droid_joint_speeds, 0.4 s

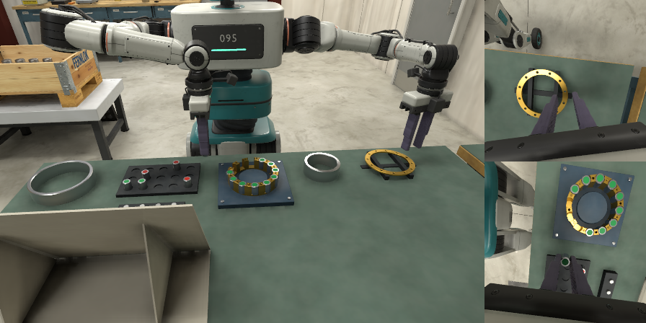R joints 106 27 -103 126 -81 78 4, 314 -75 956, 0 -1 -100, 100 3 0, 21. L joints 123 110 -117 111 81 -98 19, 277 546 928, 0 0 -100, -28 96 0, 34. Torso joints 379. Base. Camera 1078 24 1405, -84 1 -55, 2 100 -2

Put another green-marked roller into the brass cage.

[-0.05, -0.68, 0.09, -0.42, 0.07, -0.02, 0.26, 1.00, 0.00, 0.00, -0.01, 0.00, -0.01, 0.02, 0.00, 0.73, 0.005, 0.000, 0.000, 0.000]
